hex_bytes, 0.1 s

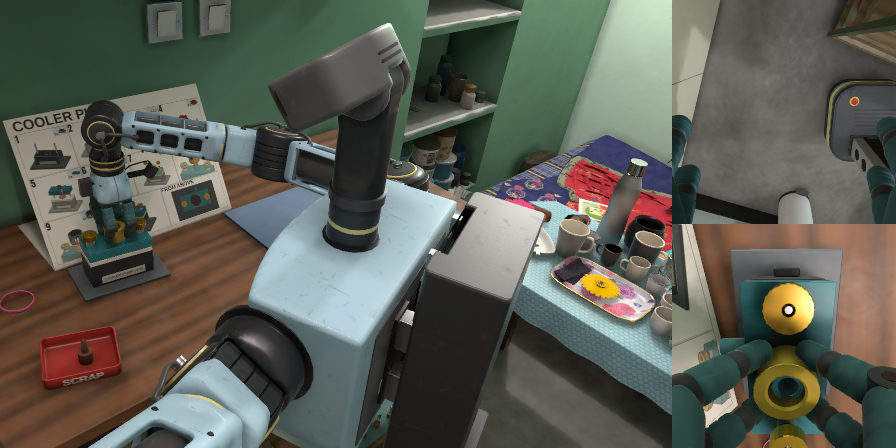R -349 705 987, 0 100 1, 60 0 -80, 14, tips 19 -15 130, 19 15 130, -19 16 130, -19 -14 130. L -400 590 313, 0 100 0, 44 0 90, 112, tips 19 66 131, 19 -66 131, -19 -66 131, -19 66 131. Base. Camera 811, 6 55 84, 99 -11 0

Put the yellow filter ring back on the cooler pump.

8068017F78008008008BC80080080080082C7F68008197F68007EC7F6800800800800800800000800800800800800800800800800800800800800800800
